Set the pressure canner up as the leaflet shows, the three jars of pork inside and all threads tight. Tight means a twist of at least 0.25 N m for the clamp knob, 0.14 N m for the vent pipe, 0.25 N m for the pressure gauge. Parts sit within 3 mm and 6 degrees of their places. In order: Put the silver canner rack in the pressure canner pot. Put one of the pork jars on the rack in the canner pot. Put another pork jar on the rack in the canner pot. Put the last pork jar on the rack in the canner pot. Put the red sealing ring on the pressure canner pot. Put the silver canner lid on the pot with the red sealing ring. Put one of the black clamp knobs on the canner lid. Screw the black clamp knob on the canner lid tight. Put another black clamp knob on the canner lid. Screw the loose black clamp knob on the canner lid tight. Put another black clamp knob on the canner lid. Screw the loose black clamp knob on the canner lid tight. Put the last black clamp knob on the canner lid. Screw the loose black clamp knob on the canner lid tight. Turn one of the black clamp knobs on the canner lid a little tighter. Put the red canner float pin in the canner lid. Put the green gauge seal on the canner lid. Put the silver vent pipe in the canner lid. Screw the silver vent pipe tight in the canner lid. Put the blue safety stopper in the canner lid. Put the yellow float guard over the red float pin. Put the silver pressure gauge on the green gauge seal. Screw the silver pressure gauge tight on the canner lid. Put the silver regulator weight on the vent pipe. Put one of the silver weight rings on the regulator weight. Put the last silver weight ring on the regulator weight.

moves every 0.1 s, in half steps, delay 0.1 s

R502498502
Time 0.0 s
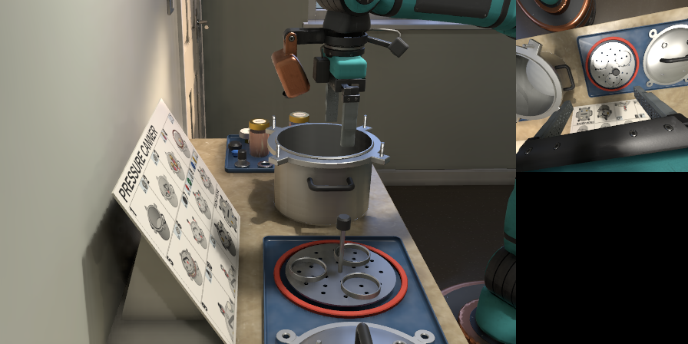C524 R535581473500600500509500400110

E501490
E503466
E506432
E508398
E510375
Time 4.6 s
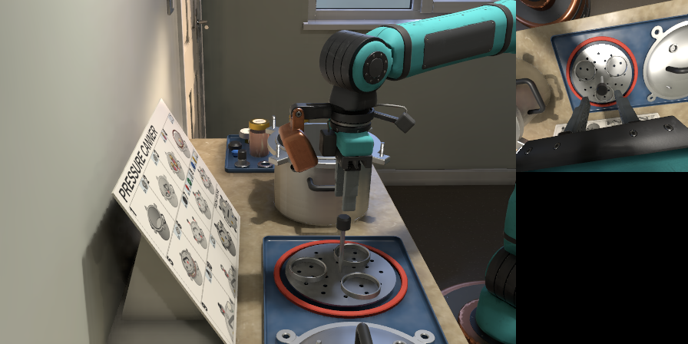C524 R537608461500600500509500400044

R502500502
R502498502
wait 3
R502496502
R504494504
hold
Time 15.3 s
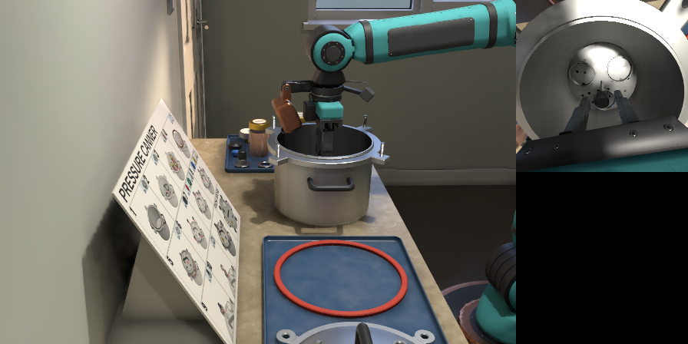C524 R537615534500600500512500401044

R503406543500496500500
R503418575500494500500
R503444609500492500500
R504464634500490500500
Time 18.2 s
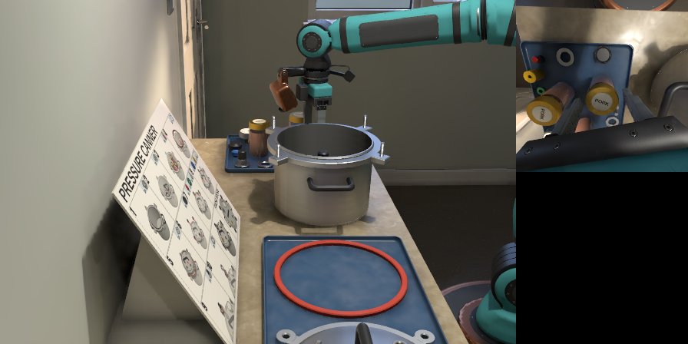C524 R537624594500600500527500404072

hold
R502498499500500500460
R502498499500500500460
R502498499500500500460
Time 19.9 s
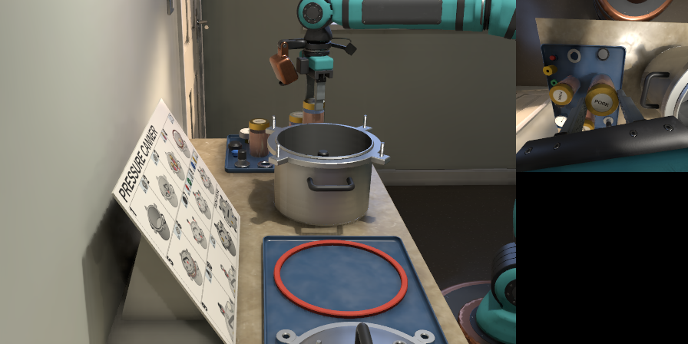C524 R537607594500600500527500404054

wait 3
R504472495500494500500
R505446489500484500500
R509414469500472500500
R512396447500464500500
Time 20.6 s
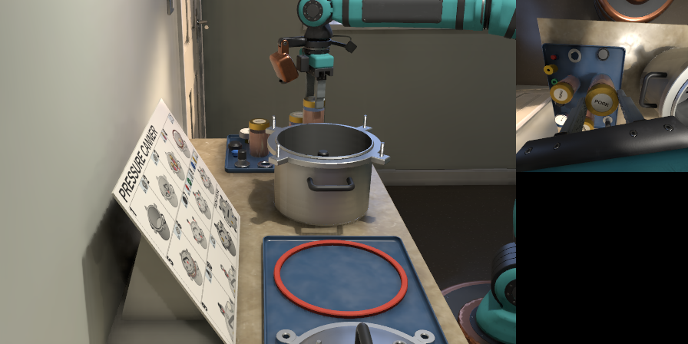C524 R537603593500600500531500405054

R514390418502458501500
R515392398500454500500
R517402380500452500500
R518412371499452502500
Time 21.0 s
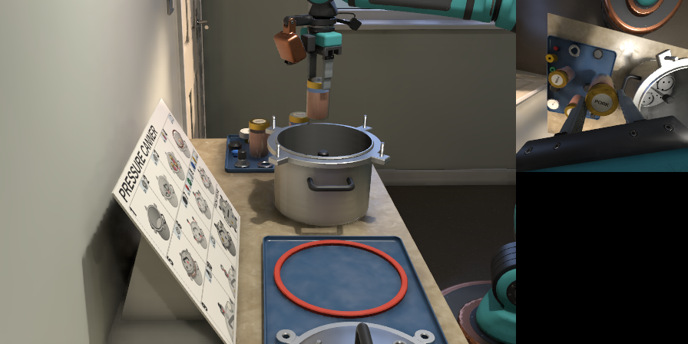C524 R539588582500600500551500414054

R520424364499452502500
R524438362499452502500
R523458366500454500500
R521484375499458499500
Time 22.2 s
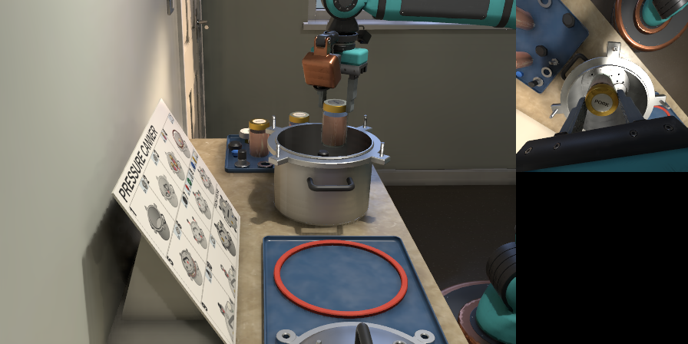C524 R543599546500600500585500448054

R502594499
R503574501
R503544501
R503522501
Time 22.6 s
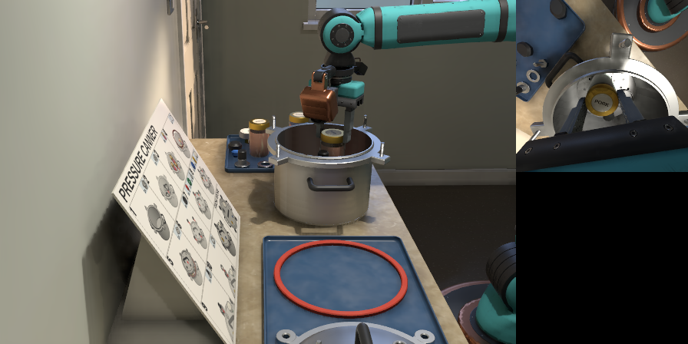C524 R543613546500600500585500448054

hold
hold
hold
hold
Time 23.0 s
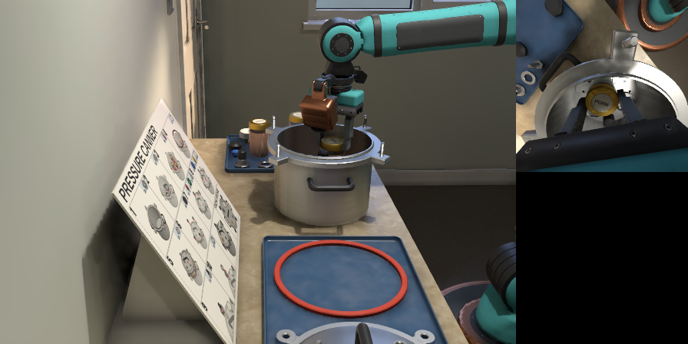C524 R543616546500600500585500448054

R503506501
R504514502
R504522502
R504524502
R503520501
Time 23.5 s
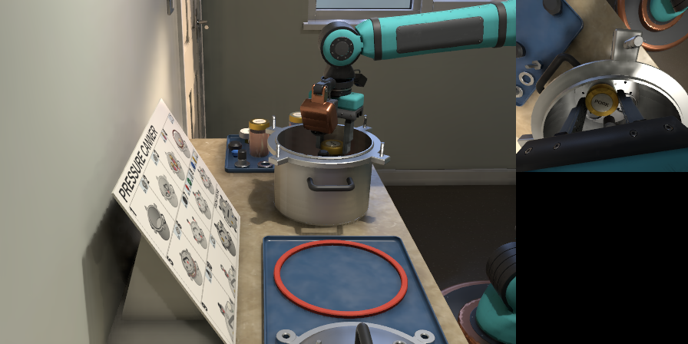C524 R543619546500600500585500448054

R503516501
hold
hold
hold
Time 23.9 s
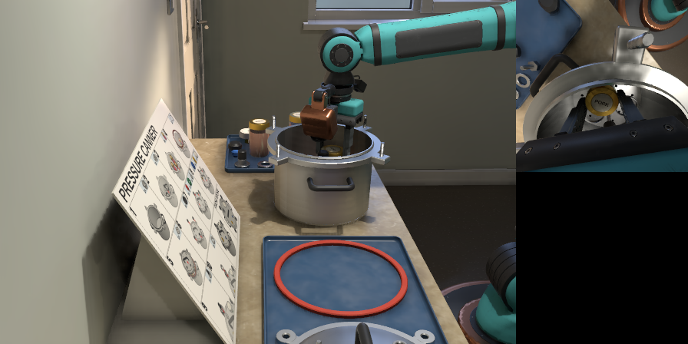C524 R544621546500600500585500448054

hold
R503500501500500500514
hold
hold
hold
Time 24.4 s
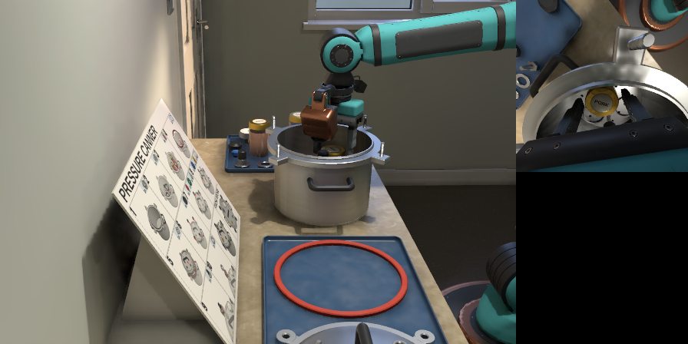C524 R544621547500600500585500448068

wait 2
R500476500
R500452500
R501418502
R500396504
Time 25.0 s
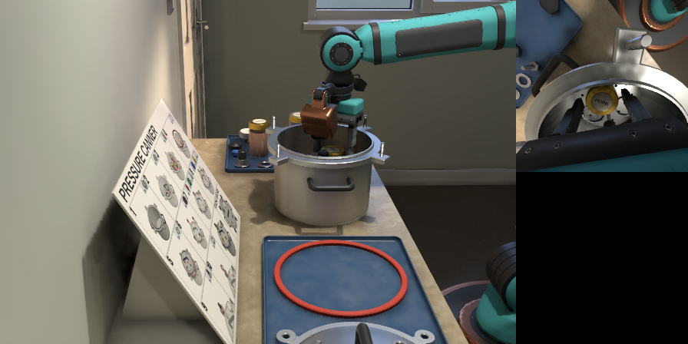C524 R543618547500600500586500448068

R496386509500508500500
R491390520500518500504
R472408546500530500500
R454430573500540500500
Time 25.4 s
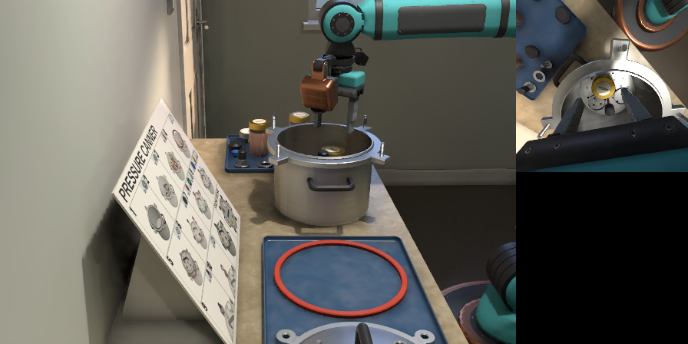C524 R543602548500600500583500444072

R436456596500546500500
R425478609500550500500
R422494614500552500500
R421504616500552500500
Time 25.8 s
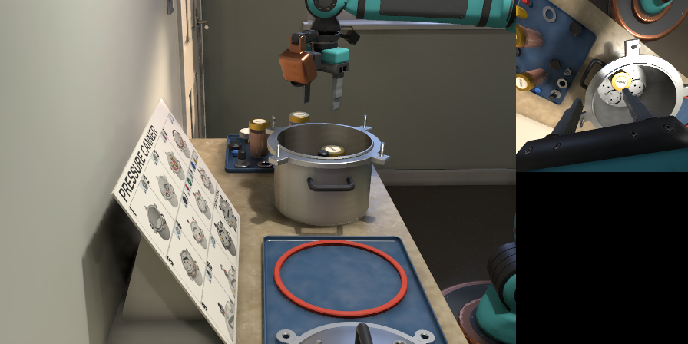C524 R533595561500600499568500427072

R419510618501554498500
R420512620503554500500
R419516621503554499500
R420522620502552501500
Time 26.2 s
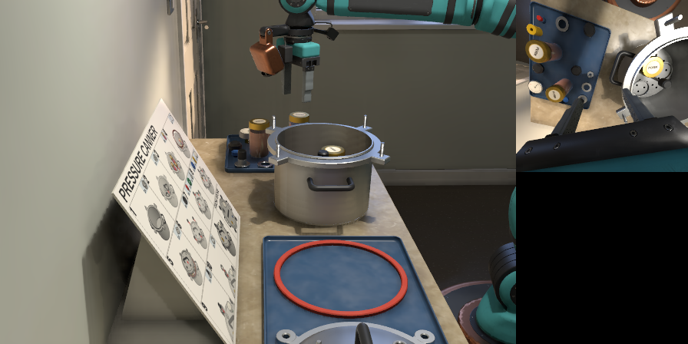C524 R521596579500600499545499411072

R422532616502552501500
R424544610502552501500
R433564594502552501500
R444580579502548500500
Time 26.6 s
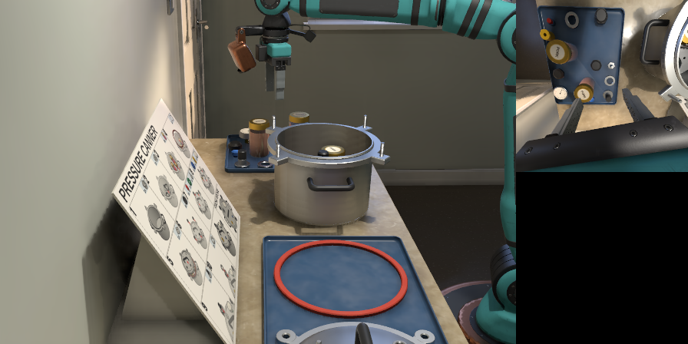C524 R509601596500600500520499402072

R463580553502538500500
R481570530502526502500
R493546512
R500524502500506502500
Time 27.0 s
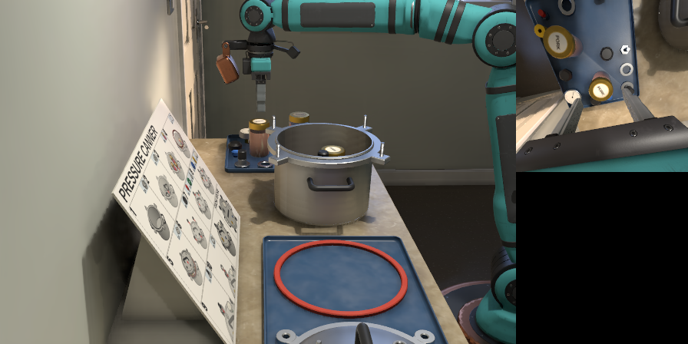C524 R503613605500600500500500400072

R502508500
hold
hold
hold
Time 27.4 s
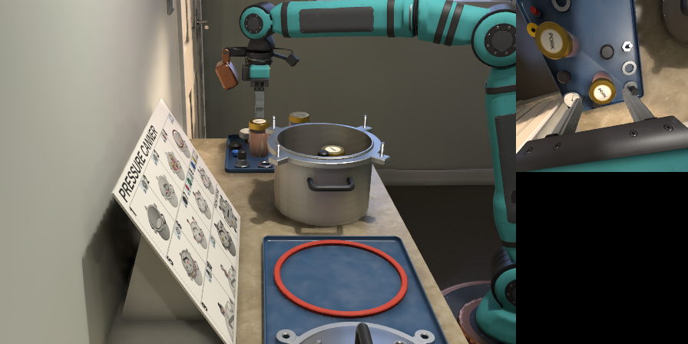C524 R503615605500600500498500400072

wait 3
R502496496
hold
hold
R502518496
R502536496
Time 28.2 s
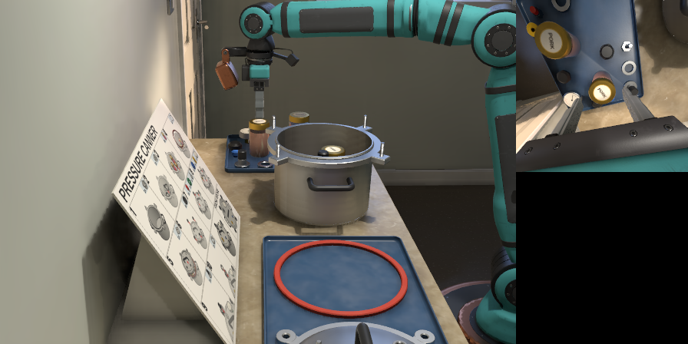C524 R503615605500600500498500400072

R500550496
R502550496
R502536498
hold
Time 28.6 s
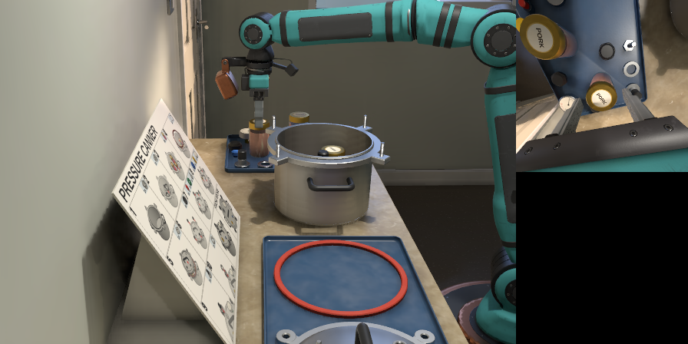C524 R502623605500600500498500400072

R502506498
hold
hold
R502498498502502500460
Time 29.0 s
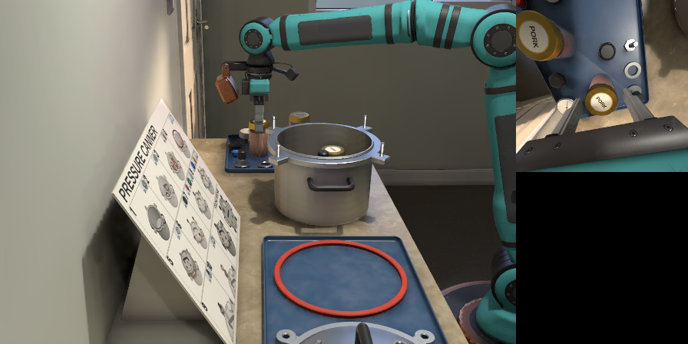C524 R502624605500600500498500400072

R502498498502502500460
R502498498500500500460
R502498498500500500490
R502486498500500500490
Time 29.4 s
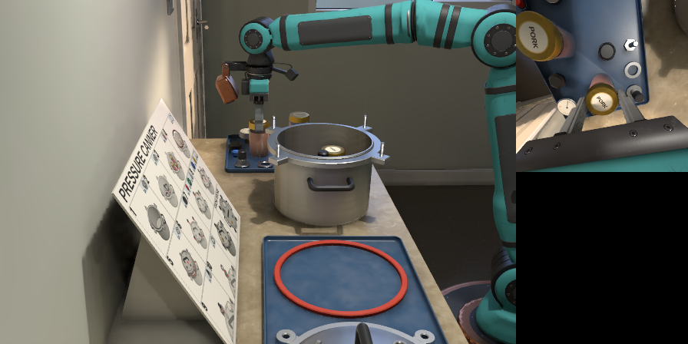C524 R502624605500600500498500400054

R504468498500500500490
R504444498
R506420500
R506410500
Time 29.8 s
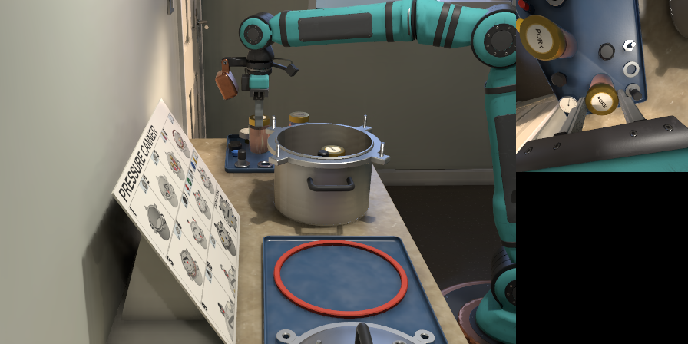C524 R503619604500600500498500400054

R504414500
R504432498
R504458498
hold
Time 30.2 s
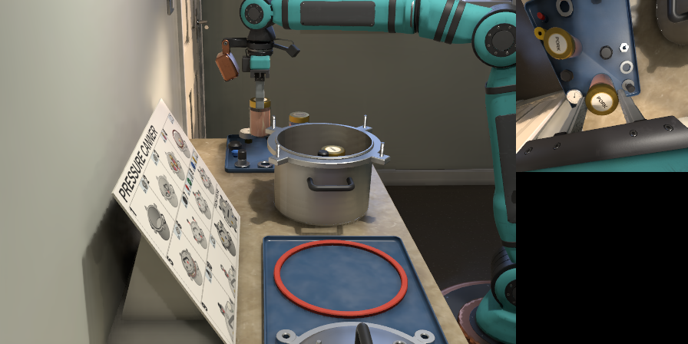C524 R503608605500600500498500400054

hold
hold
hold
R506470494500506500500
R510444484500514500500
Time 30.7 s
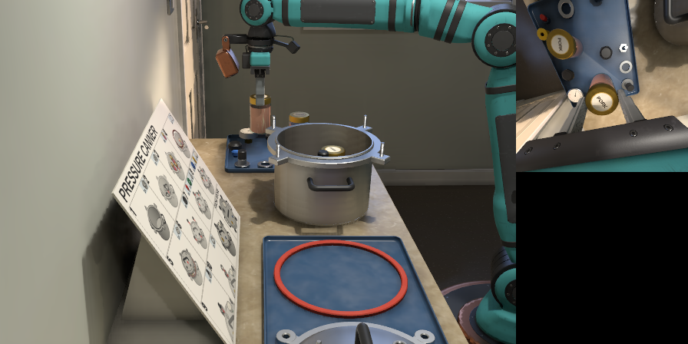C524 R503607605500600500498500400054

R519416462500524500500
R529404437502532500500
R541406411502536500500
R552412393500538500500
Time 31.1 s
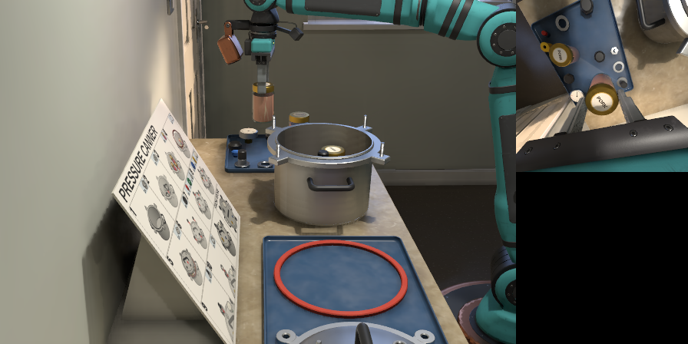C524 R506595598500600500484500401054

R561424378500540500500
R566434369500540500500
R570444363500542500500
R571448363500542500500
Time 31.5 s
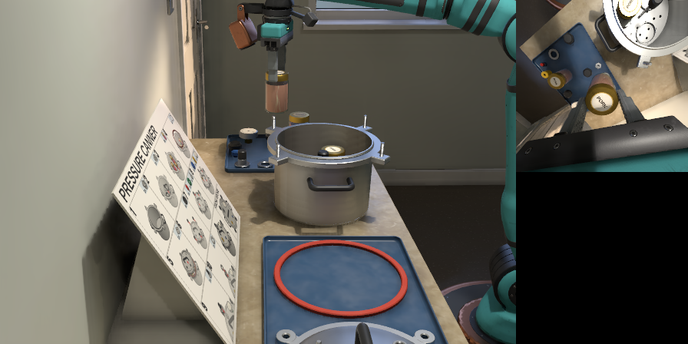C524 R515585579500600501464501407054

R575452361498542501500
R577454360498540501500
R575456359498540501500
R572458359500540500500
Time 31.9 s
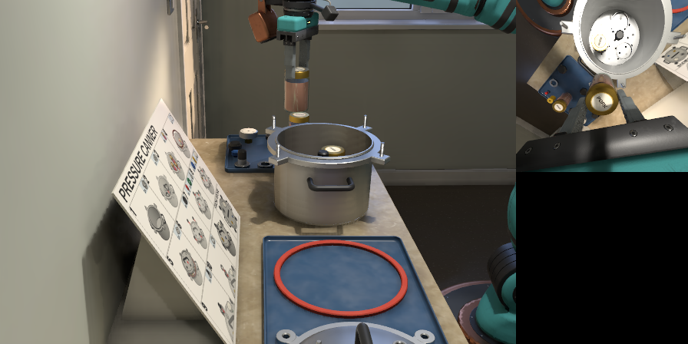C524 R526578558500600500445500417054

R570462360500540500500
R569468359500540500500
R570482362500540500500
R566502368499540501500
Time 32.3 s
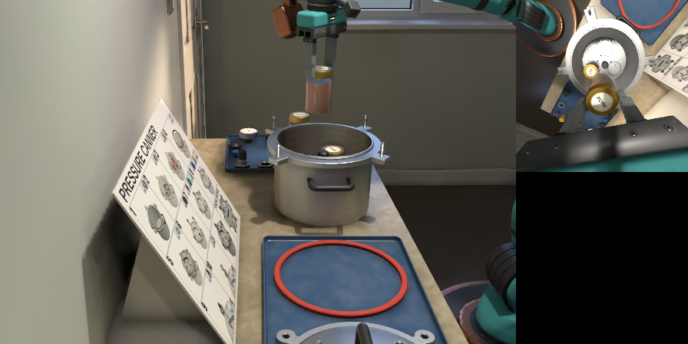C524 R536573538500600501429500430054

R555534392497538500500
R542564419497534500500
R526592452498524499500
R515612476
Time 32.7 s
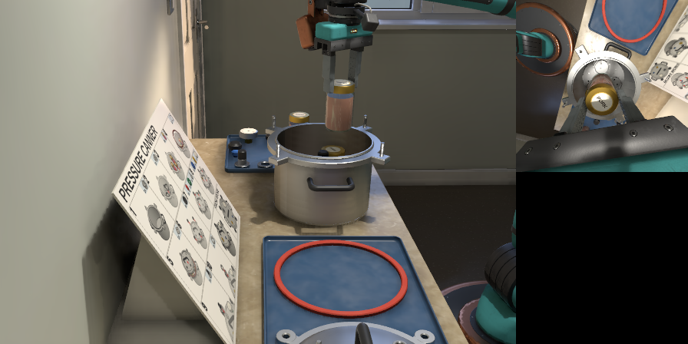C524 R543581523500600500417500444054

R506622492
R504624498
R501622498
R499618497
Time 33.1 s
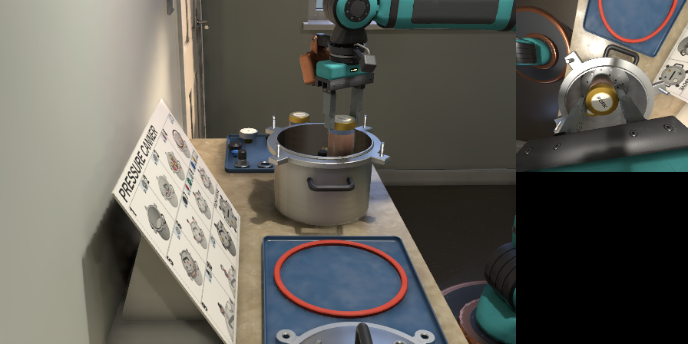C524 R544600522500600500416500446054

R499600497
R501578498
R503548499
hold
